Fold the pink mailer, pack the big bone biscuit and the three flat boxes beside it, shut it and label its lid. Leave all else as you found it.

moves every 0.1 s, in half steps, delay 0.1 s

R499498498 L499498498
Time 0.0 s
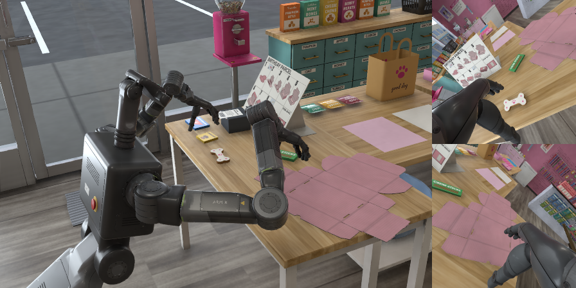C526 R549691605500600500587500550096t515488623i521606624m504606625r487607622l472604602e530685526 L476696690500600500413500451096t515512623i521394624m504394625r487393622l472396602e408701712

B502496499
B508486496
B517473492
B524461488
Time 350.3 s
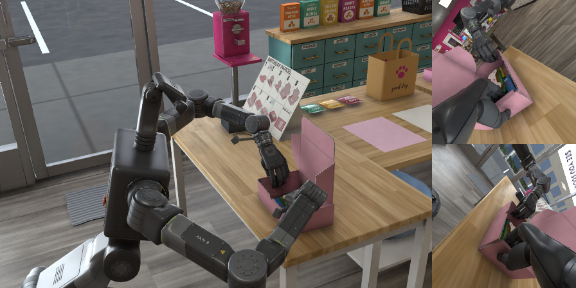C526 R555727573519595524462484591004t515536624i521554626m505555625r488556621l473557608e513702481 L540729631512599497464507593012t516464623i521438625m504437625r488433621l472437609e469679706

L499498496t502484494i499507498m500504499r500502500
Lt502484493r500502500l500502500
Lt502483493i499507498m500503499
Lt503482492m500504499r500502500l501502499
L500504494t503481492i500508497r500502499
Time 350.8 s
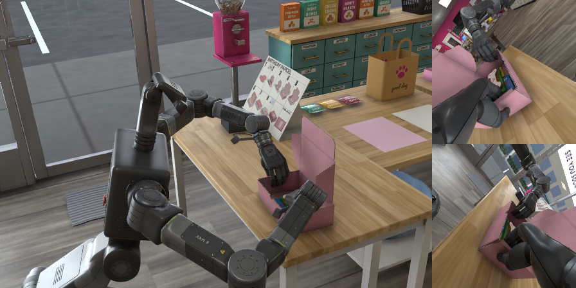C526 R555727573519595524462484591004t515536625i521554626m505555625r489556621l474557608e513702481 L539729631512599497464507593005t515461622i520441624m504440624r488436621l472439609e469679706

L500508494t503479491i500509497m500505499r500502499
L500510494t503478490i500510497m500505498r500502500l500501500
L498512494t503477489m500505498r500501500
Lt504475489r500501500
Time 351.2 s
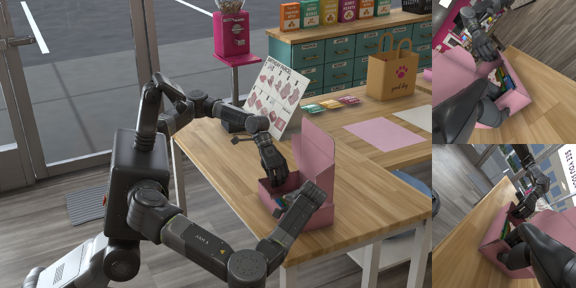C526 R555727573519595524462484591004t515536625i521554626m505555625r489556621l474557608e513702481 L540730631513599497464508593004t515461622i521442624m504441624r488438620l472439609e469680706

R499514498 Lt504475488i499511496m500505498r500502500
Ri498481491l501498499 Lt504474488m500506498l501502500
hold
L501512496r500502499
R497514497
hold
L500510494
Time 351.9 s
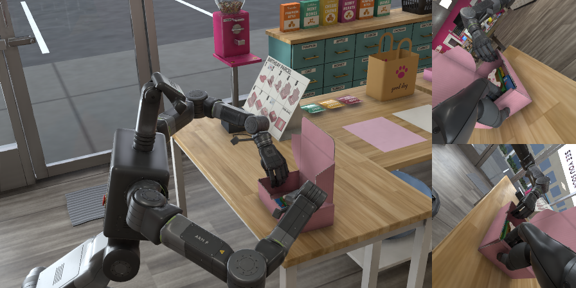C526 R555727573519595525462484591004t515536625i522554626m505555625r489556621l474557608e513702481 L539730631513599497465508593004t515461622i520443624m504442624r488440620l472440609e469680706

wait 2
L501510496503500501500
L499512496508500504500
L499512496513500506500
L499512496513500506500m501506497l500502499
L499514498515500506500
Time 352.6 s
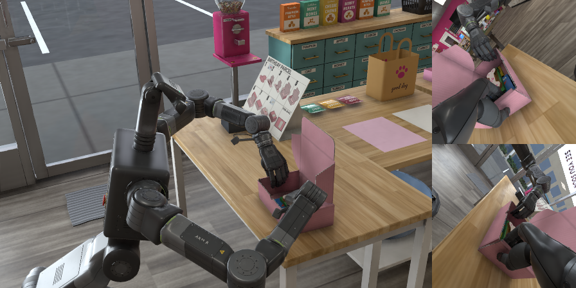C526 R555727573519595525462484591004t515536625i522554626m505555625r489556621l474557608e513702481 L539730631512599501465503594004t515461622i520442624m504442624r488440620l472440609e470678705

L499514498515500507500
L499514498515500507500
L499514498515500507500
Ri497479491m500491495l500498499 L497514499513500506500
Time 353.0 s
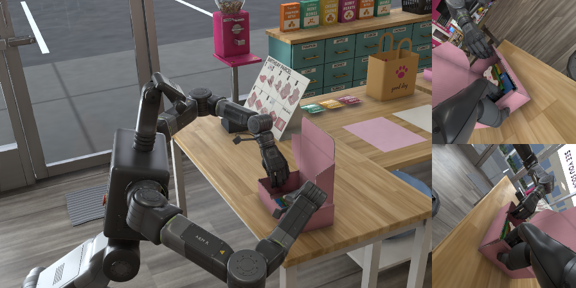C526 R555727573519595525462484591004t515536625i522554626m505555625r489556621l474558608e513702481 L540730631508599510465493594004t515461622i520442624m504442623r488441620l472442609e474676703

L497514499510500505500
R497512499
hold
hold
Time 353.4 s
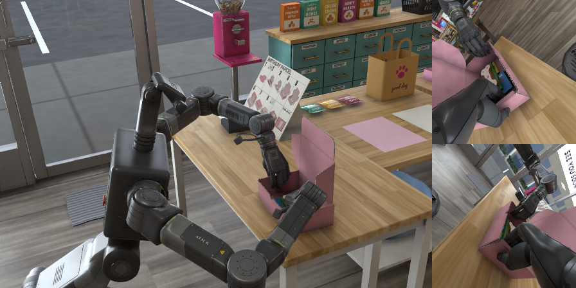C526 R555727573519595525462484591004t515536625i522554627m504555625r489556621l473558608e513702481 L540730631506599516466487593004t515461622i520442624m504442623r488441620l472442608e476674701

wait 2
L496508501
L496504501
L498502501
L498502501
L496500501
L497500503
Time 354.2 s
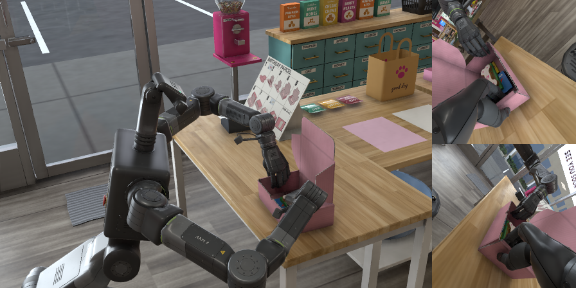C526 R555727573519595525462484591004t515536625i522554627m504555625r489556621l473558608e513702481 L539729631505599516466486593004t516460622i520442624m504441623r488441620l472442608e476674701

L497500503
L496500506500498500500
L496500506
L496500508
Lm500509497
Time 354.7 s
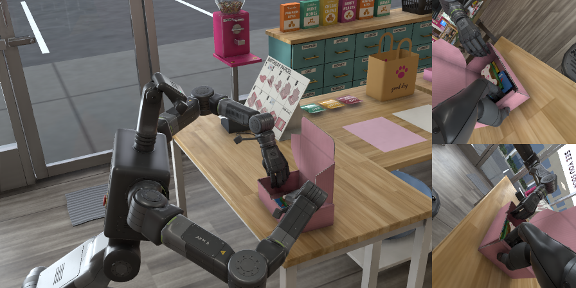C526 R555727573519595525462484591004t515536625i522554627m504555625r489556621l473558608e513702481 L539729631505599516465487593004t516459622i520440625m504440624r488440620l472442609e475674701

L498502505
L499502503
L500502500
L501502497
L501502496
L501500496
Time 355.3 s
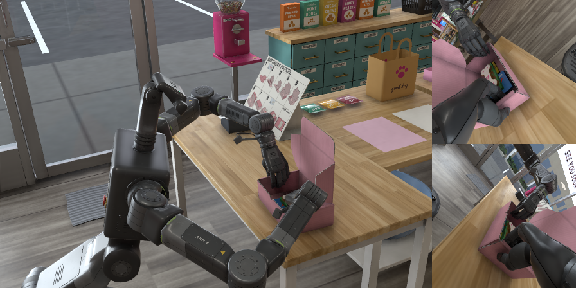C526 R555727573519595525462484591004t515536625i522554627m504555625r489556621l473558608e513702481 L539729631505599516465487593004t516460623i520441625m504441624r488440620l472442608e476674701

hold
R497514499 L500500500
hold
hold
L500498500
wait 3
R497512499 Lt502483492i500508497m500505497r500501500
Lt500496499i500502500m500501500r500501500
Lt500501500i500499500m500499500r500499500l500499500
Lt500501500i500498500m500498500r500498500l500498500
Rt507532486i497478490l501499500 Lt500501500i500498500m500498500r500497500l500497500
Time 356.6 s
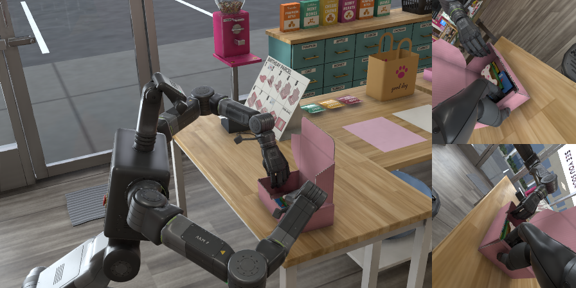C526 R555727573519595525462484591004t515536625i522554627m504555625r489556621l473558608e513702481 L539729631505599516465487593007t516462623i521440625m504440624r488440621l472442608e476674701

Lt500502500i500497500m500497500r500497500l500497500
Lt500508500i500494500m500494500r500494500l500492500
Lt500510500i500493500m500493501r500495501l500492501
L498500501t500508501i500493500m500493501r500497501
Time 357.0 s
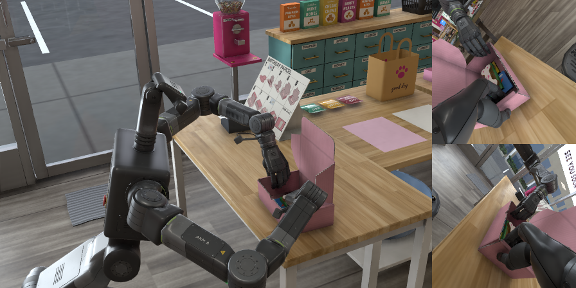C526 R555727573519595525462484591004t516536625i522554627m504555625r489556621l474558608e513702481 L539729631505599516465487593014t516465623i521436625m504436624r488436620l472437609e476674701

Li500495500m500496501
Lm500500501
Li500501500m500501500
Li500504500
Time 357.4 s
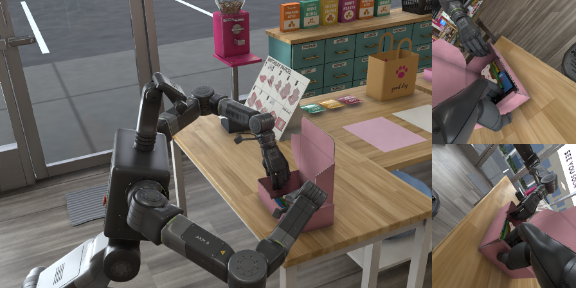C526 R555727573519595525462484591004t516536625i522554627m504555625r489556621l474558608e513702481 L539729631505599516465486593029t515473624i521428625m504430626r488433621l472431609e476674701

hold
Li500503500m500501500
Li500503500
Li500503500
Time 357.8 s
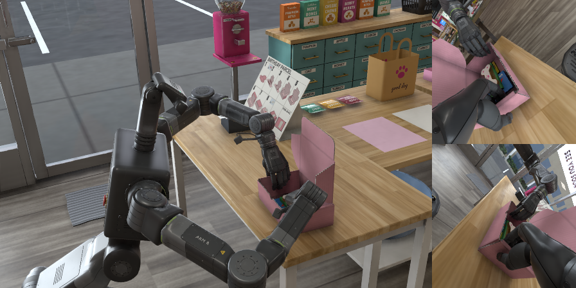C526 R555727573519595525462484591004t516536625i522554627m504555625r489556621l474558608e513702481 L539729631505599516465486593027t515473624i521431625m504431625r488433621l472431609e476674701

Li500503500
Li501503500
Li501503500m500501500
L500498500498500501500i500502500r500501500l500501500
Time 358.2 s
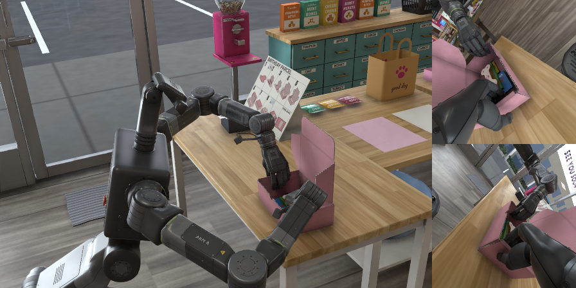C526 R555727573519595525462484591004t516536625i522554627m504555625r489556621l474558608e513702481 L539729631505599516465486593026t515473624i521432626m504431625r488433621l472431609e476674701

L505500502492500501500t500496499i499503499r500505500l500505500
L511502507485500501500t500491498i499505498m500502499
L513502508481500500500t500490498i500506498
L513502508481500500500m500502499
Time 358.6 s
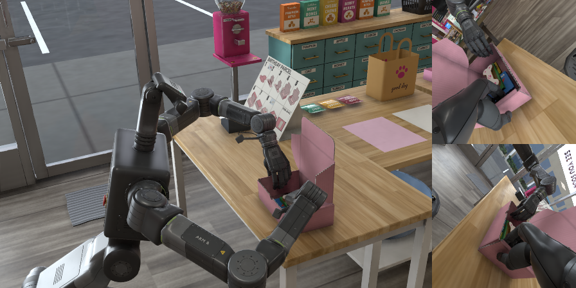C526 R555727573519595525462484591004t516536625i522554627m504555625r489556621l474558608e513702481 L541730632505599509465493593019t515468623i521435625m504433625r488437622l472435609e475676702

L513502508482500502500t500506502i500498501m500501501r500497500l500498500
L513502508484500501500t499509502r500496500l500496500
L513502508483500500500i500497502r500496500
L511502507483500500500i500499501
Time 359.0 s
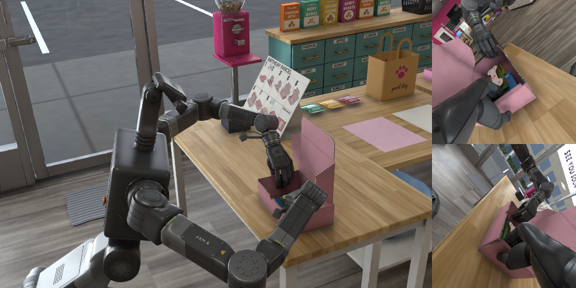C526 R555727573519595525462484591004t516536625i522554627m504555625r489556621l474558608e513702481 L544730633504600496465505594022t515471624i521434625m504434626r488434622l473433609e474681703

L505500502t500501500
Li500501499r500501500
Lm500501499r500501500
Ri497477489l500499500 Lt500496500i500508499r500504500l500504500
Lt500495500i500506500r500505500l500505500
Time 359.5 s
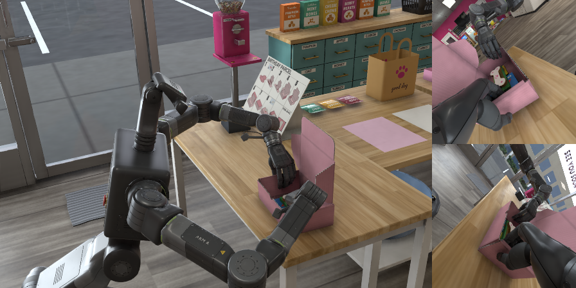C526 R555727573519595525462484591004t516536625i522554627m504555625r489556621l474558608e513702481 L545731633504599490465510593024t515473624i521434626m504434626r488434622l473432609e473684704

Li500501500r500505500l500505500
Ri498478490 Lt500496500i500498499r500506500l500506500
Lt500496500r500501500l500506500
Lt500496500l500506500
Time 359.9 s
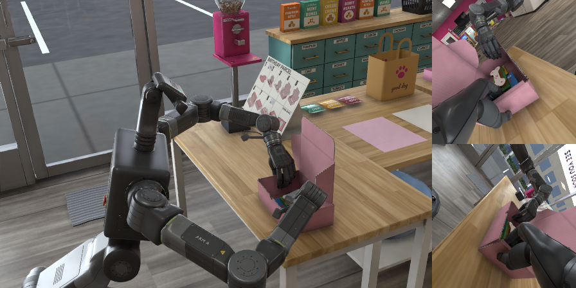C526 R555727573519595525462484591004t515536625i521554626m504555625r489556621l473558608e513702481 L545731633504599490465510593017t515468624i521436626m504434625r487438622l473438610e473684704

Lt500496500r500499499l500500499
Li500499500
Lt501496499i500501500r500501500l500497499
L500498500t501492497i500504499m500502500r500501500
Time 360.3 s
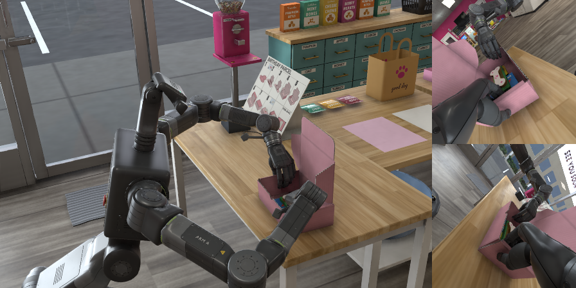C526 R555727573519595525462484591004t515536625i521554627m504555625r489556621l473558608e513702481 L545731633504599490465510593015t515464625i521435625m504434625r487438622l472439609e473684704

Lt501488495i499506498m500503499r500502499
Lt501489496r500503499l500501500
Li500504499m500502499
Lr500501500
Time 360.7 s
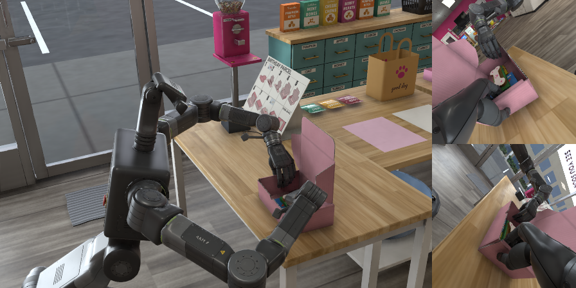C526 R555727573519595524462484591004t515536625i521554626m504555625r489556621l473558608e513702481 L545731633504599491465510593008t515461623i521439624m504437624r487438621l472437609e473684704

Lt501491497i500502500r500501500
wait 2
R497510499t504521492i498485494m500494497r500498499l500499500 Lr501502500
R497506499t501505499i499496499m500499500r500499500l500499500
R497504499t500499500i500501500m500501500r500501500l500501500
R499500498t500499500i501501500m500501500r500502500l500502500 Lr500502499
R499496498t501498500i501502500m500502500r500502500l500503500
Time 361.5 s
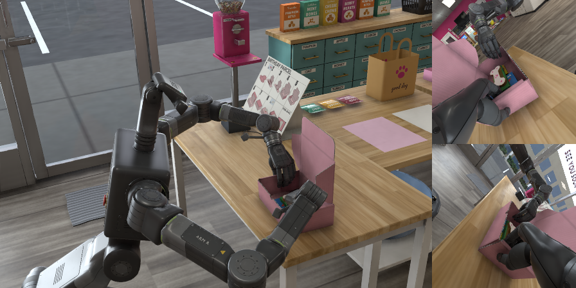C526 R555727573518595524463484591006t515535625i521555627m504556625r488557621l473558609e513702481 L545731634504599491465510593007t515461623i521440624m504438624r488439622l472438609e473684704

R497490499t501498500i500502500m500503500r500503500l500503500
Rt501495499i500511500m500507500r500507500l500507500
Rt500490499i500515500m500512500r500509500l499512501
Rt500485499i500515499m500516500r500514500l499516501
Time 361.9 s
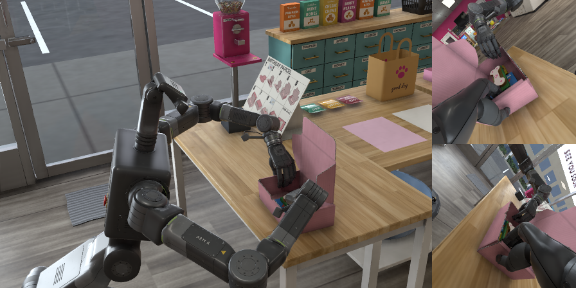C526 R555726573518595524463484591014t516531625i521559627m504560625r488561621l473562609e513701481 L545731633504599490465510593007t515460623i521439624m504438624r488439622l472438609e473684704

Rt499484500i500515499m500517500r499516500l500517501
Ri500511499l501511500
Rt500495500r499508500l500506499
Rr500503500l500501499
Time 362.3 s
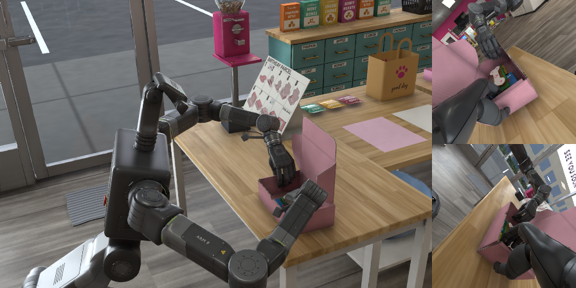C526 R555726573518595524463484591049t515514624i521578626m504579625r488578621l473582610e513701481 L545731633504599490465510593007t515460623i521439624m504438624r488439622l472438609e473684704

R497494499
R493472492
R488448485
R488438485500504500500
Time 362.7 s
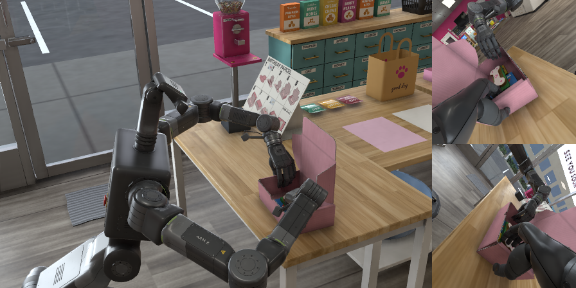C526 R555724572518595524463484591053t515513624i521581626m504580625r488581621l473583609e513700480 L545731633504599490465510593007t515460623i521439624m504438624r488439622l472438609e473684704

R489444491501508502500
R491460503505516507500
R490476514506524513500
R486488526507528514500
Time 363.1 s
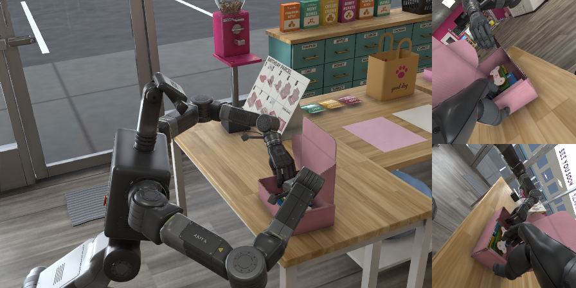C526 R553713570518595524469482593053t515513624i521581626m504580625r488581621l473583609e512696478 L545731633504599490465510593006t515460623i521439624m504438624r488439622l472438609e473684704

R480490534508530512500e501492496
R476490542508530512500
R476488546508530512500
R473488552506530513500
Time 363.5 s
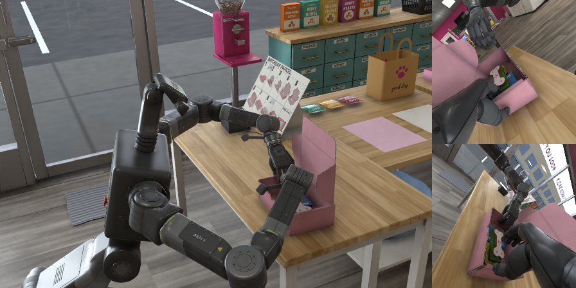C526 R549711577514596526491475596053t515513624i521581626m504580625r488581621l473583609e512695478 L545731633504599490465510593006t515460623i521439624m504438624r488439622l472438609e473684704

R471494552506530513500 Lt501493497
R473496552506532513500
R475500549508532512500
R473500550509532507500 Lt501493498
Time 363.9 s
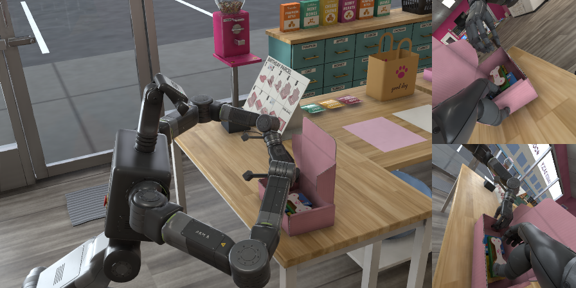C526 R544710588511596527515471595053t515513624i521581626m504580625r488581621l473583609e515693481 L545731633504599490465510593007t515460623i521439624m504438624r488439622l472438609e473684704

R471502550508532504500
R468498553506532500500
R465500557506532498500
R464500561505534496500e531504572 Li500503499
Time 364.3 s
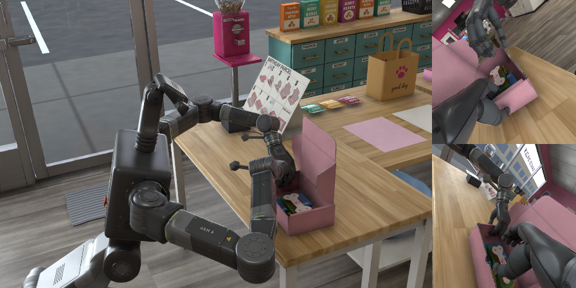C526 R539711599514595529537467587053t515513624i521581626m504580625r488581621l473583609e519693488 L545731633504599490465510593007t515460623i521439624m504438624r488439622l472438609e473684704

R465502563505534496500 Lm500501500
R467502562507534495500
R467508558507534495500
R473508550505532496500 Ll501501500
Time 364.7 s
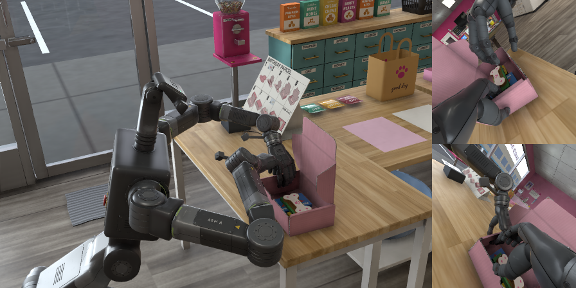C526 R532711612523593529555463575053t515513624i521581626m504580625r488581621l473583609e525695505 L545731633504599490465510593006t515460623i521439624m504438624r488439622l472438609e473684704

R478508539505532496500
R483510525505530496500e507506569 Lt500493498
R487514513505524496500 Ll500501500
R495526504503514497500
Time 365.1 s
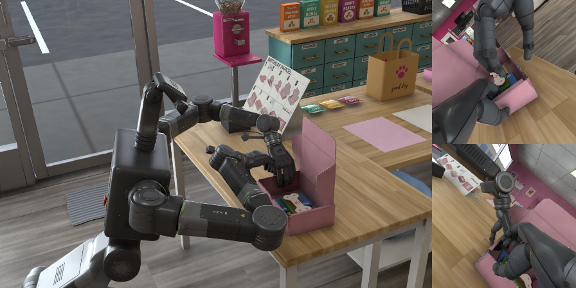C526 R527713620532591526570459559053t515513624i521581626m504580625r488581621l473583609e528698523 L545731633504599490465510593006t515460623i521439624m504438624r488439622l473438609e473684704

R497534499
R499524496 Ll500502500
Lr500502499
R497500499 Lt501492497
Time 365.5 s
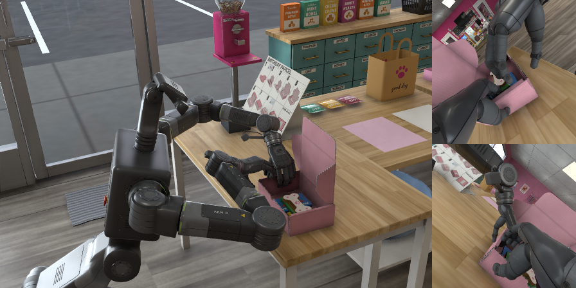C526 R527719621535590525573457553053t515513624i521581626m504580625r488581621l473583609e527701526 L545731633504599490465510593006t515460624i521439624m504438624r488439622l472438609e473684704

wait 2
R499500496 Lr500501500l500502499
R497504497
R497508497
R497508499 Lr500502499
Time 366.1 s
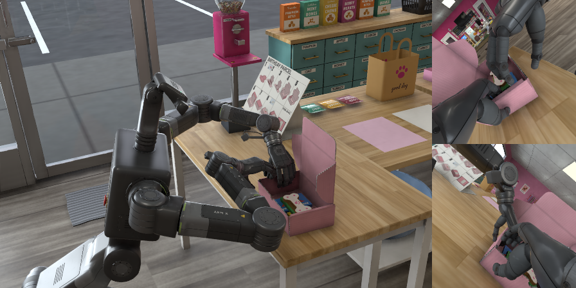C526 R527720621535590525573457554053t515513624i521581626m504580625r488581621l473583609e527702526 L545731633504599490465510593006t515460623i521439624m504438624r487438622l472438609e473684704

R499508498 Lm500501500
R499506498 L499496498500498500500
R499506498
R499508498i499499500
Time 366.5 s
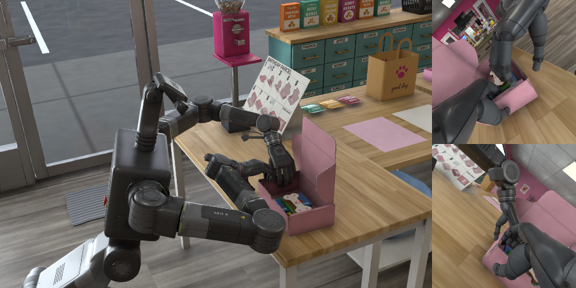C526 R527722621535590526573457554053t515513624i521581626m504580625r488581621l473583609e527703525 L545731633504599490465510593006t515460623i521439624m504438624r487439621l472438609e473684704

R499510498
R502512499i500498500
R502514499i500497500 Lt500493498r500501500
R501516497
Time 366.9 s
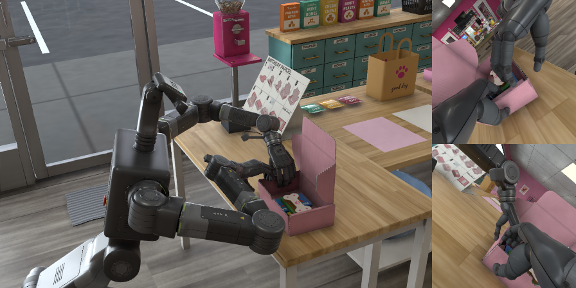C526 R526722621536590526572456553053t515513624i521582625m504580625r488581621l473583609e526704525 L545731633504599490465510593006t515460623i521439624m504438624r487439621l472438609e473684704

R501520497i500497500
R501522497i500496500e500500500 Lr500502499
R499498498500500500500 L499498498500500500500
R502496499497500503500i501494500e499500503 Lt501492497
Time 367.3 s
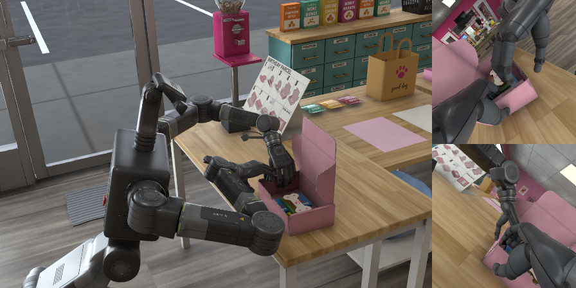C526 R526723621536589527572454553054t515513624i520583625m504580625r488581621l473583609e526704525 L545731633504599490465510593006t515460624i521439624m504438624r487438622l472438609e473684704

Ri501493500 Lm500501500r500501500
hold
hold
Lr500502499
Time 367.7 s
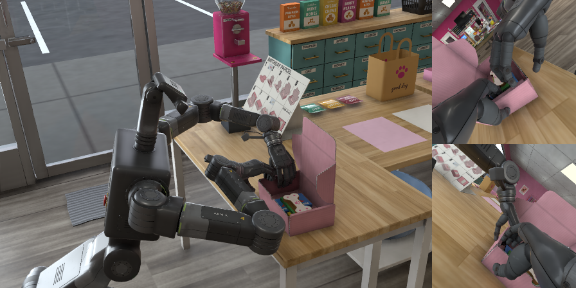C526 R527722621536590526572456553053t515513624i521580625m504580625r488581621l473583609e526704525 L545731633503599490465510593006t515460623i521439624m504438624r487439622l472438609e473684704

R497498499499500503500 Lt501490497i500504500m500502499
R499480498497500503500 Lt502482493i500508498m501504498r501503499
R499458498 Lt503478490i500511496m501506497
R501432497498502501500i499500500 Lt503477490
R501416497i499503500e510448516 Lm500506498
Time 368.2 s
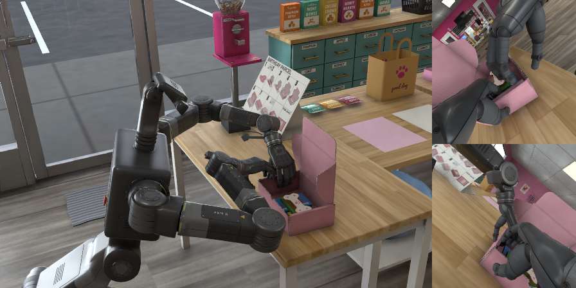C526 R527718621534591525573457554051t515513624i522577625m504580625r488581621l473583609e527702526 L545731633503599490465510593005t515459623i521440625m504439624r487439622l472438609e473684704

R507412491499506503500 Lr500503499l500503500
R518416483497508503500i500503500 Lt502478490
R531420472497510503500 Ll501503499
R537422466497510503500e502452480
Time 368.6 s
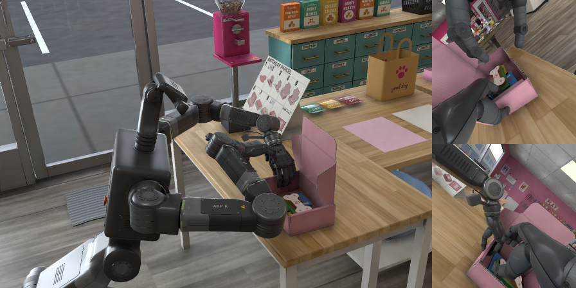C526 R529701620534591522576459551052t515513624i521579625m504581625r488581621l473583609e528691529 L545731633503599490465510593004t515459623i521440624m504439624r487439622l472438609e473684704

R542424462499510503500
R544424462499510503500
R547426465498510505500
R546426469498510505500
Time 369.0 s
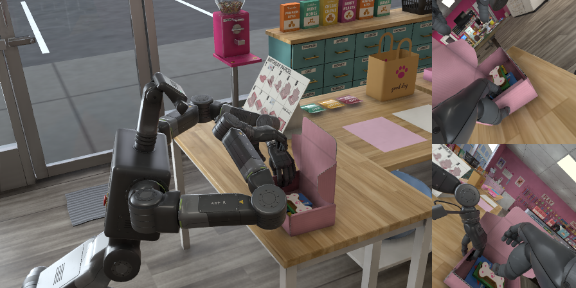C526 R538686613533593518580462547053t515513624i521580625m504581625r488581621l473583609e529682524 L545731633503599491465510593004t515459623i521440624m504439624r487439622l473439609e473684704

R548424475498510505500
R552424480498512505500
R559426488496512506500e492446513
R566430496496510506500
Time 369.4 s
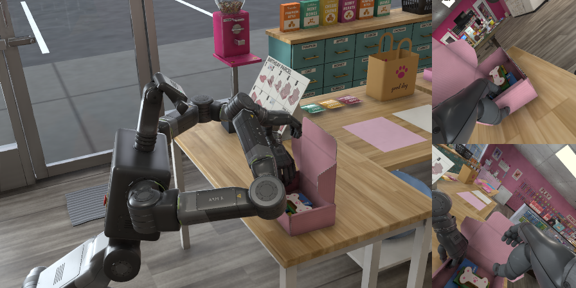C526 R548671608530594514585467541053t515513624i521580625m504581625r488581621l473583609e528673524 L545731633503599491465510593004t515459623i521440624m504439624r487439622l473439609e473684704

R571446503496510508500e489446517
R573470509498508507500e490456520
R577492516498506505500
R577510520499502504500
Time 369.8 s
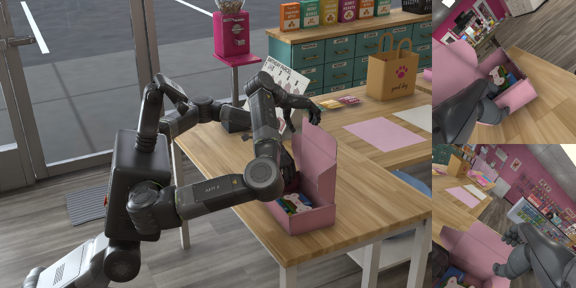C526 R563660608525596509589473536053t515513624i521580625m504581625r488581621l473583609e526662528 L545731633503599490465510593004t515459623i521440624m504439624r487439621l473439609e473684704

R555534517499500503500
R529552509
R507556502
R500552500
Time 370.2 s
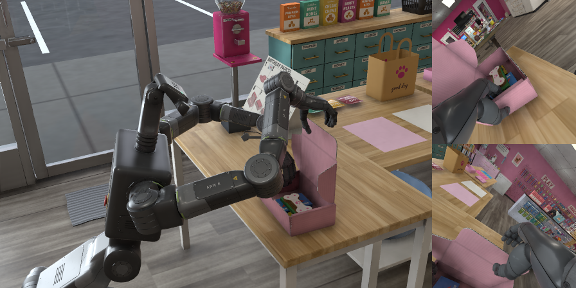C526 R575666612522597507590477536053t515513624i521580625m504581625r488581621l473583609e526664532 L545731633503599490465510593004t515459623i521440624m504439624r487439621l473439609e473684704

R497532499e503518490
R497512499
hold
hold
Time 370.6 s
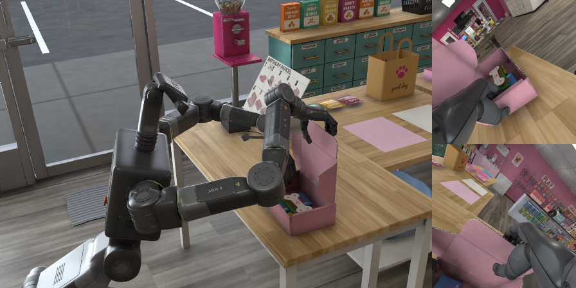C526 R575673612523597508590476536053t515513624i521580625m504581625r488581621l473583609e527668530 L545731633503599490465510593004t515459623i521440624m504439624r487439621l473439609e473683704

hold
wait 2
L499496498
hold
hold
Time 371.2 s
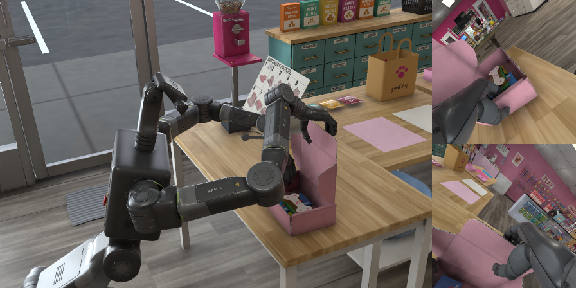C526 R575674612523597508590476536053t515513624i521580625m504581625r488581621l473583609e527668530 L545731633503599490465510593004t515459623i521440624m504439624r487439621l473439609e473684704

hold
Rt500505500i500495500m500495500r500495500l500494500
Lt503479491m500507497l500502500
Rt500505500m500495500r500495500l500494500
Rt500504500i500496500m500495500r500495500l500494500
Rt500504500i500496500m500495500r500495500l500494500
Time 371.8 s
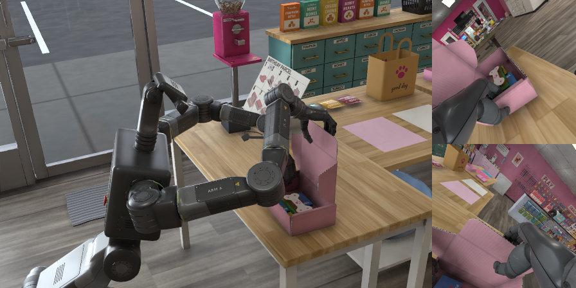C526 R575673612523597508590476536044t515517624i521576625m504576625r488576621l473577609e527668530 L545731633503599490465510593004t516459623i521440624m504440624r487439621l472439609e473684704

Rt500504500i500496500m500495500r500495500l500494500
Rt500504500i500496500m500495500r500495500l500495500
Rt500504500i500496500m500495500r500495500l500495500
Rt499504500i500496500m500495500r500495500l500495500
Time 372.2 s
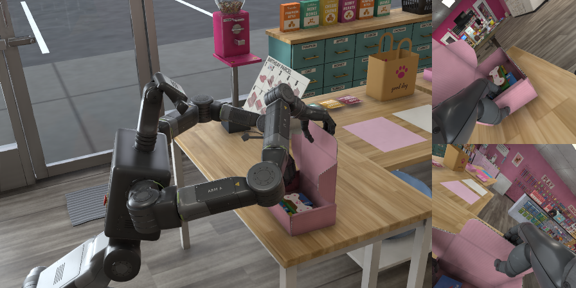C526 R575673612523597508590476536034t516522624i521571625m504570625r488570621l473570609e527668530 L545731633503599490465510593004t516459623i521440624m504440624r487439621l472439609e473684704

Rt499504500i500496500m500495500r500495500l500495500
Rt500505500i500496500m500495500r500495500l500495500
Rt500505500i500496500m500495500r500495500l500496500
Rt500505500i500496500m500495500r500495500l500496500
